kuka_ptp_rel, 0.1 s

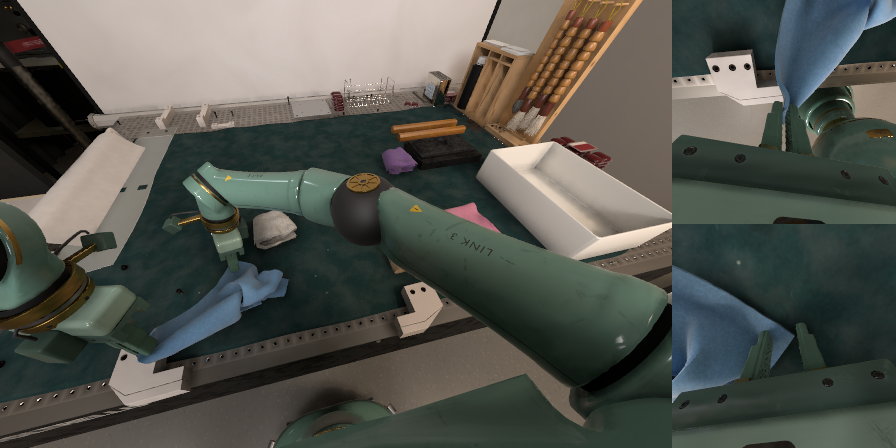R joints 90 -21 -99 38 -108 88 103, 505 165 818, -11 17 -98, 94 33 -5, 30. L joints 116 69 -107 142 131 -98 85, 311 238 932, -15 -10 -98, -26 -96 13, 6. Torso joints 259. Base. Camera 174 -17 1290, 63 -15 -76, -22 -97 0

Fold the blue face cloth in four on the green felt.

R: PTP_REL {A1 0.08, A2 0.49, A3 0.01, A4 1.21, A5 -0.14, A6 -0.14, A7 0.79}
R: GRIP(22.4)
L: GRIP(7.5)
